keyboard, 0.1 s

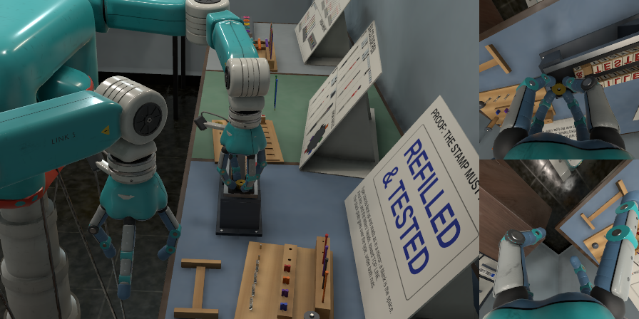R -119 498 618, 0 100 0, 100 0 0, 57, tips 0 -35 123, 96 0 109, 0 35 123, -95 0 110. L 29 572 933, 0 100 0, -40 0 91, 20, tips 0 16 123, 16 0 123, 0 -17 124, -17 0 123. Base. Camera 678, 2 49 87, 100 -5 0

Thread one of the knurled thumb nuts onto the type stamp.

L> r1 q10 z5
